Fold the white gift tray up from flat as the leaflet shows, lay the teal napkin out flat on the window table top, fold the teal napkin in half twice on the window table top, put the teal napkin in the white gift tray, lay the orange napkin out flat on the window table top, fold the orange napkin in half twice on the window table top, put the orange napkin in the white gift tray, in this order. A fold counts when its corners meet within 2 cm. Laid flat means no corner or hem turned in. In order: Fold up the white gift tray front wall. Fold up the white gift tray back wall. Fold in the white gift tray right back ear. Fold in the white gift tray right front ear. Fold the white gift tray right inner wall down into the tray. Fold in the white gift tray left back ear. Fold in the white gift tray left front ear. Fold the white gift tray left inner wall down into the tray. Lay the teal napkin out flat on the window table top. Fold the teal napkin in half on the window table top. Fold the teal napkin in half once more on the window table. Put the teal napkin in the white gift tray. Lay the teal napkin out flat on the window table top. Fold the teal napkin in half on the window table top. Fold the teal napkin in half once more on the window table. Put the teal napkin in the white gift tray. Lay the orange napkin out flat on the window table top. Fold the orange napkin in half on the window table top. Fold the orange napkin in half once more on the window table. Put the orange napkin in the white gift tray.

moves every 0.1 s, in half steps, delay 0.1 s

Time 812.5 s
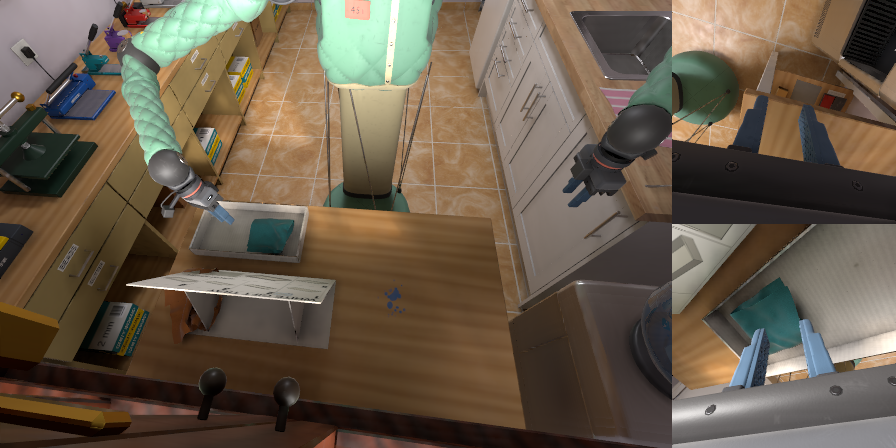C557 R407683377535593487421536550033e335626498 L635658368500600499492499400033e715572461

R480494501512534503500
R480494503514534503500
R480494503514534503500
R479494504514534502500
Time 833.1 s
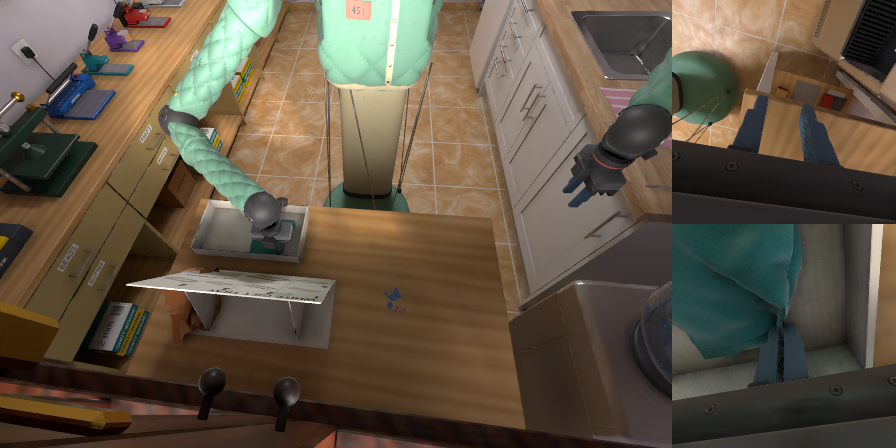C557 R443709366500600500599500489003e361659462 L635658368499600499492499400033e715572462

R495482507
R493472508
R492466510
R491464511
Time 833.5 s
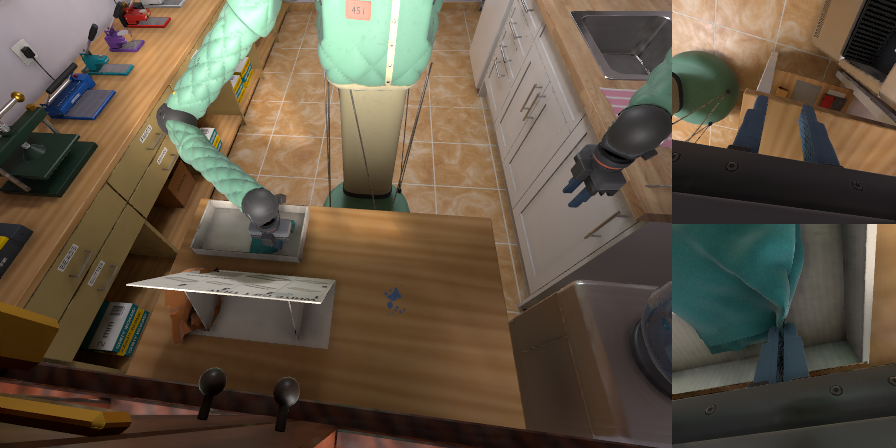C557 R442705367500600500599500489003e360658462 L635658368499600499492499400033e715572462

R493464512
R493462512
R493464512
R492472510
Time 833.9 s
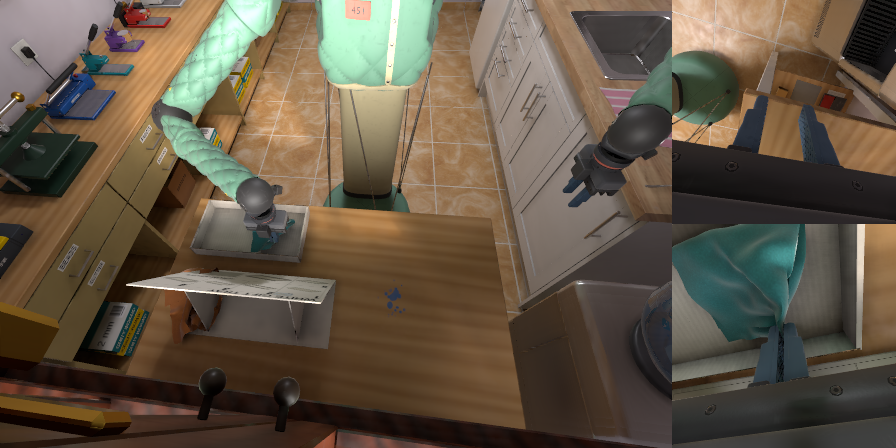C557 R441697369501600500599500489003e357655463 L635658368499600499492499400033e715572462

R493480508
R496488505
hold
hold
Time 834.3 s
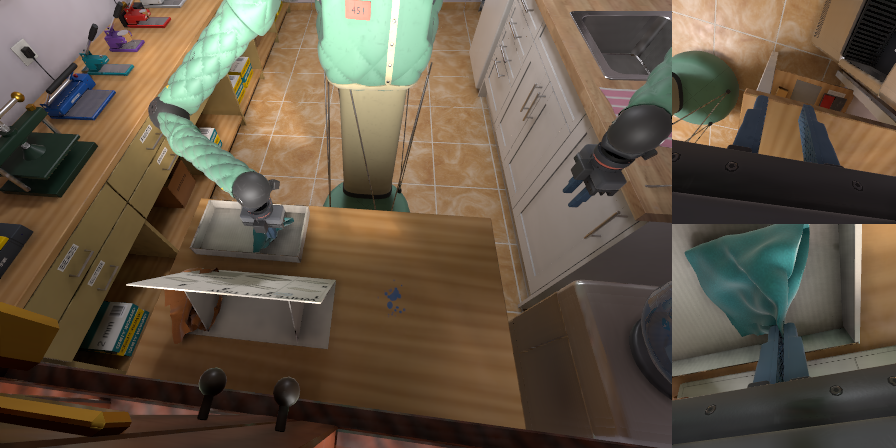C557 R440694370500600500599500489003e356653463 L635658368499600499492499400033e715572462

hold
R495482507
R492462514
R490440520
R488426525
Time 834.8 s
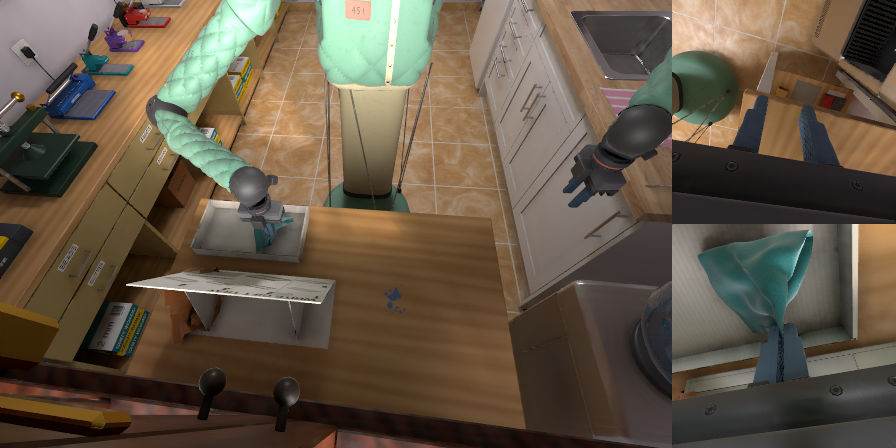C557 R439689372500600500599500489003e355651464 L635658368499600499492499400033e715572462

R486420524e479466494
R488420525e471448486
R486422524e466436484
R487420523e471440486
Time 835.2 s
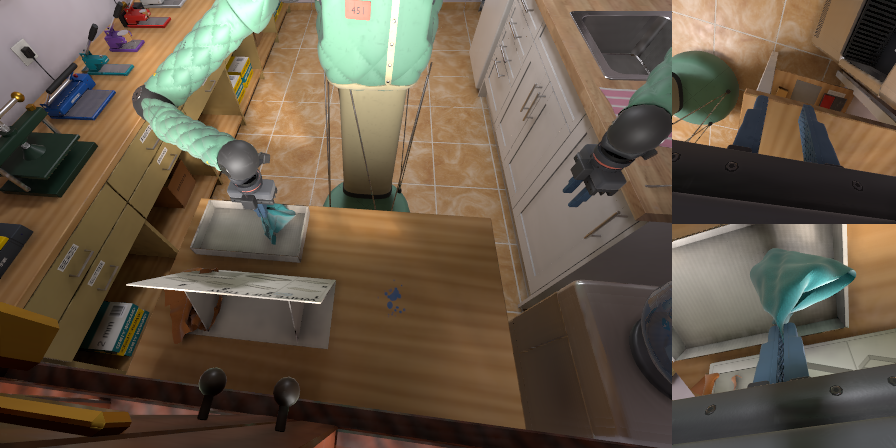C557 R437673377500600500599500489003e349643464 L635658368499600499492499400033e715572462

R493418517e476438479
R498418510e476428469
R501416503e481430462
R502418501e487438462
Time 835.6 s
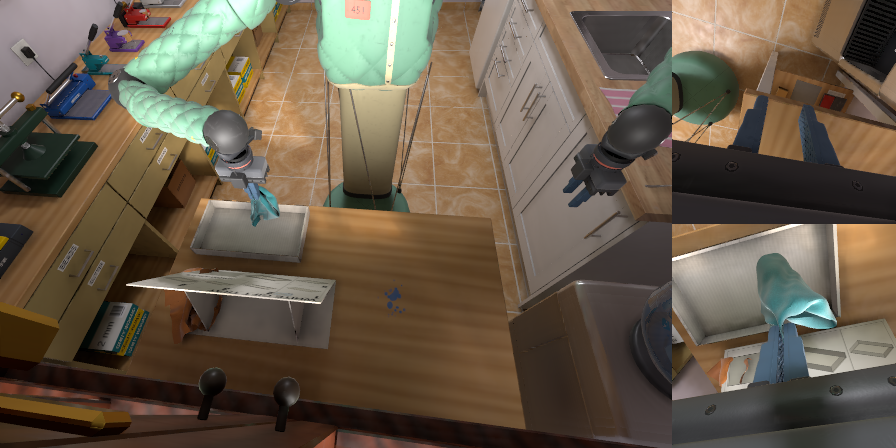C557 R436655379500600500599500489003e342628460 L635658368500600499492499400033e715572462

R502418501e491442464
R500414500e490438466
R502414501e490432466
R504416502e491428468
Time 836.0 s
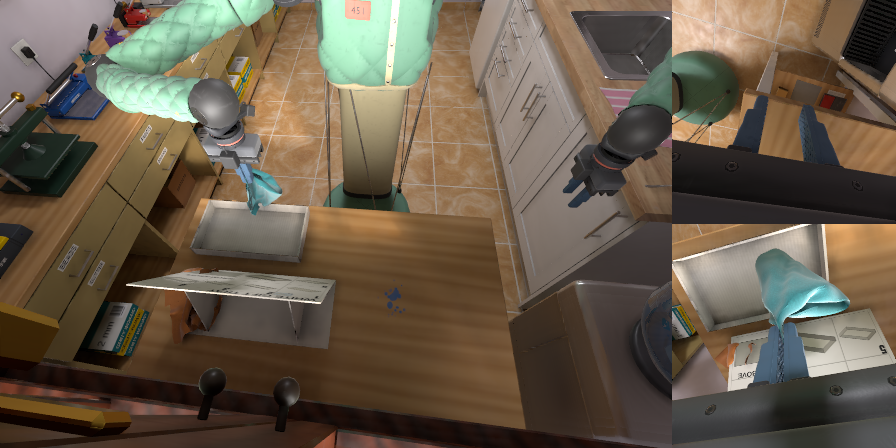C557 R437638379500600500599500489003e339614454 L635658368499600499492499400033e715572462

R504414502e498436469
R507416499e501440466
R529438488500496500500e514456443
R553460476500492500500e530464421
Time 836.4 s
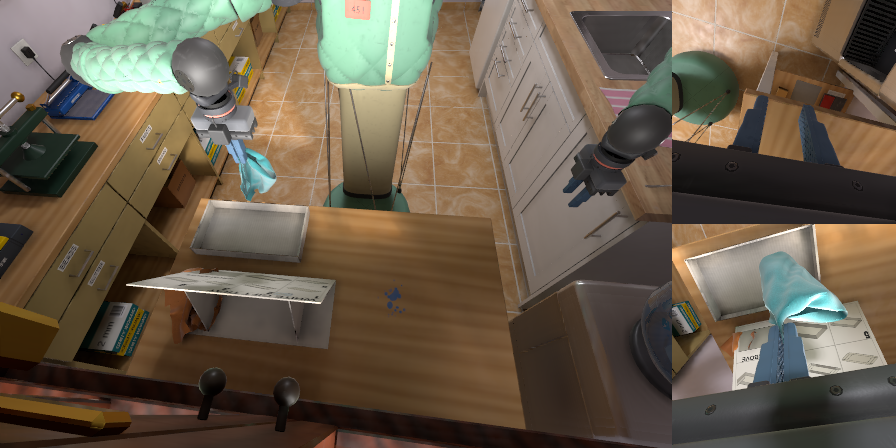C557 R439621378500600500599500489003e338599448 L635658368500600499492499400033e715572462

R569470468501490498500e537456414
R569474468501492498500e540462417
R568476469500492500500e547474416
R568474469500490500500e548466418
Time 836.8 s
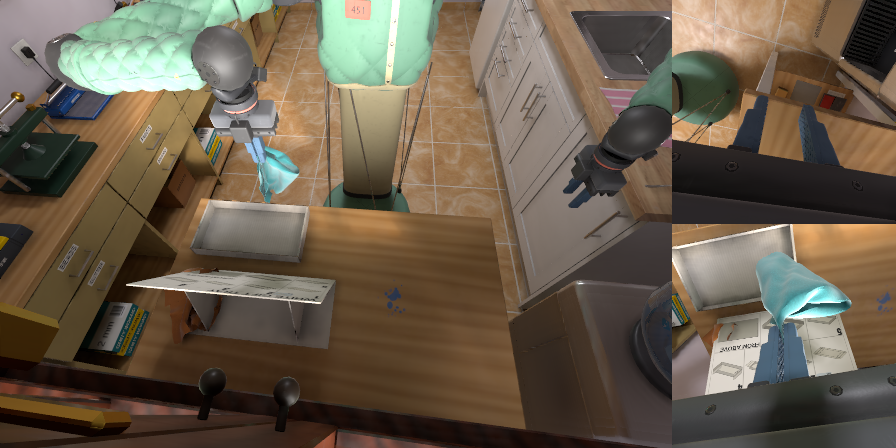C557 R453615371500600501600500495003e344590431 L635658368499600499492499400033e715572461

R567472469498490499500
R566474471498490499500e551462428
R565476472500490500500e549454433
R567474469500492500500
